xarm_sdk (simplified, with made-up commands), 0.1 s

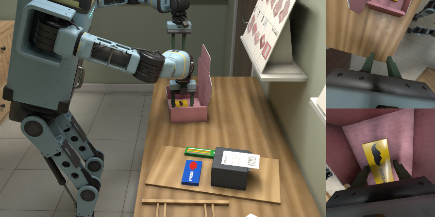R 496 2 16, -1 0 -100, 100 2 -1, 69. L 499 258 208, -3 0 -100, -100 -2 3, 36. Base. Camera 344 -1471 770, 4 89 -46, 100 -5 -1
right.set_servo_cartesian([495.9, 2.1, 16.5, -179.6, 0.2, 91.0])
right.set_gripper_position(530)
left.set_servo_cartesian([499.5, 257.9, 208.0, 178.3, 0.1, -89.0])
left.set_gripper_position(276)
base.move(0.0, 0.0, 0.0)

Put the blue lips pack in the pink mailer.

right.set_servo_cartesian([495.9, 2.1, 27.5, -179.6, 0.1, 91.0])
left.set_servo_cartesian([499.5, 258.0, 208.1, 178.3, 0.1, -89.0])
